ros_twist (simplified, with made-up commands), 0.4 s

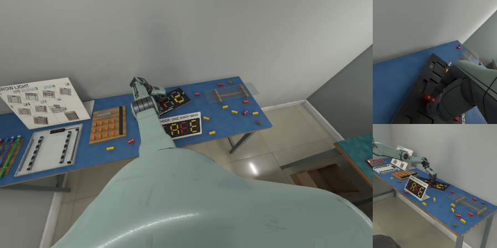R 814 -3 37, 0 -2 -100, 25 -97 2, 1, tips 20 42 148, 21 71 150, 8 53 81, -13 50 72. Base. Camera 95 -18 799, 50 -14 -86, -26 -96 0

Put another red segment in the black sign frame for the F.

twist: {linear: {x: 0.000, y: 0.000, z: 0.000}, angular: {x: 0.00, y: 0.00, z: 0.00}}
gripper: {position: 0.004}
thumb: {thumb_x: -0.002, thumb_y: -0.012, thumb_z: 0.002}
index: {index_x: 0.000, index_y: 0.011, index_z: 0.002}
middle: {middle_x: 0.000, middle_y: 0.000, middle_z: 0.000}
ring: {ring_x: 0.000, ring_y: 0.000, ring_z: 0.004}
cmd_vel: {linear: {x: 0.000, y: 0.000}, angular: {z: 0.000}}
